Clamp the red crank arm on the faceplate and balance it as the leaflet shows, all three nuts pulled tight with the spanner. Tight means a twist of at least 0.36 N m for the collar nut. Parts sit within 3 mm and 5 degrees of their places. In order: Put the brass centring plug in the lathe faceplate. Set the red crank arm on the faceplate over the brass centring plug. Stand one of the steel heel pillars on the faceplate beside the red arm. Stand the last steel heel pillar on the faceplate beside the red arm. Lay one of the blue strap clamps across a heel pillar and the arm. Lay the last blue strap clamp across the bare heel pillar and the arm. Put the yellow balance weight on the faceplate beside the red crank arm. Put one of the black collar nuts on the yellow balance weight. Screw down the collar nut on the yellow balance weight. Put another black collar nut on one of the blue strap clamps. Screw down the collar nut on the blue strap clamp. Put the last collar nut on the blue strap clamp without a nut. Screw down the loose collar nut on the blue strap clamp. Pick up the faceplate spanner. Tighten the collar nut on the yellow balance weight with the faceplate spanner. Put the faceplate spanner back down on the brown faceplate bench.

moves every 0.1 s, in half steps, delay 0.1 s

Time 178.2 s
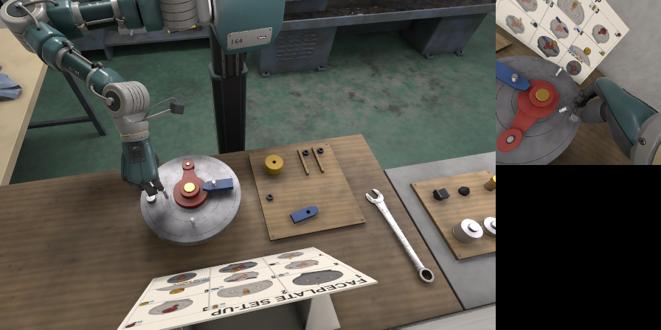C555 R444654339500600500521500402000t516544624i525550625m507550625r490543557l478542551e373593412

Rt500510496m499495498r500499500l500499501
Rt500511495m499495497r500499501
Rt501514494i498492497m498493496
Rt501515494i498491497r499500500l501500500
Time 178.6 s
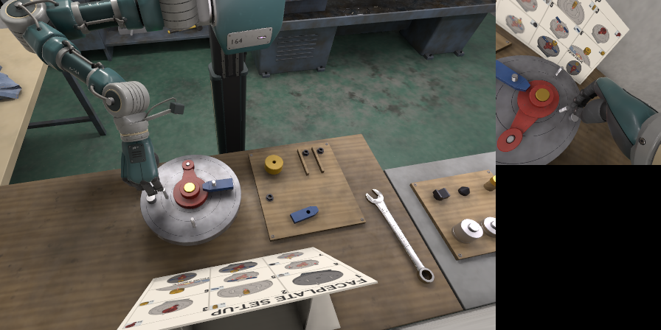C555 R444654339500600500521500402000t516544624i523551625m507549625r490542557l478541552e373593412

R505494503r499501499l500501499
R514476503
R531466501t502513495i498493497m500494497
R562478500500496500500t501501498i500505500m501504499r500500502l501499502
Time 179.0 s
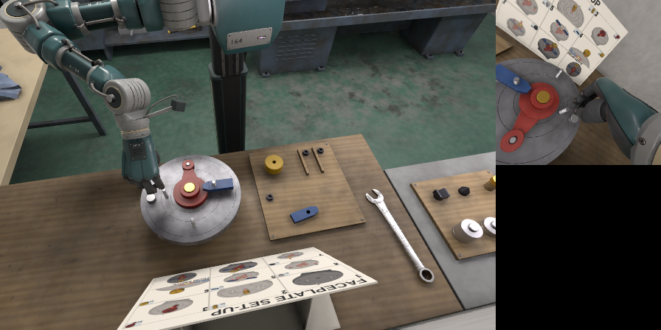C555 R446651339500600500521500402000t515545623i524551626m505549624r489543557l478542551e373593412

R589494498500494500500t500484501i501516501m501519502r501498506l501499503
R603504497500494502500t500478501i501519500m501523501r501498508l501497506e548486407
R607510498500494502500t499476502i500517500r500499504l501498506e560482403
R609512501500494500500i499511499m500510499r500500502l500499504
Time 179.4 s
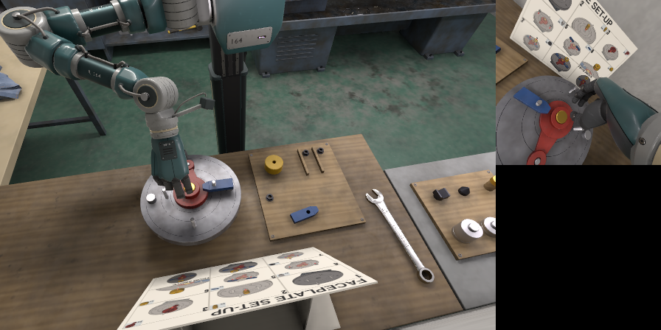C555 R465650338500600500524500403024t515529624i524567626m506569626r490541563l479539556e380591396

R607510500500494500500t500493500r500500502l500500502
R607510500500494500500l500500501
R607510500498494500500
R607510500498494500500r500499501e590500433
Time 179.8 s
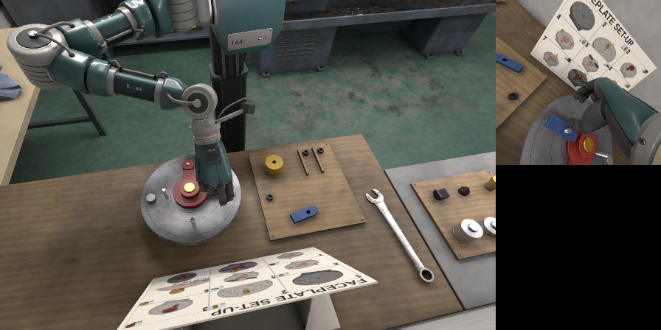C555 R491653337499600500529500404041t515519624i523575625m506575625r490541565l479539559e402589371

R607510498500494500500e594500440
R607510498500494498500e596500448
R607508500500494498500
R605508500498494500500
